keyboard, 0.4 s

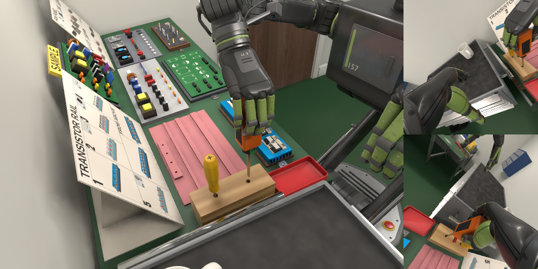R 61 376 439, -6 100 -5, 41 -2 -91, 35, tips 18 21 124, 20 71 126, 3 71 126, -13 70 122, -27 64 109. L 244 307 293, 0 100 0, 87 0 49, 96, tips 15 12 123, 21 -106 124, 4 -106 125, -13 -107 122, -28 -104 102. Base. Camera 1431, -7 68 73, 100 10 0

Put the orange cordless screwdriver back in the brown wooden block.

R> a2 f5 s3 x15 thumb -2 0 0 ring 1 -2 -1
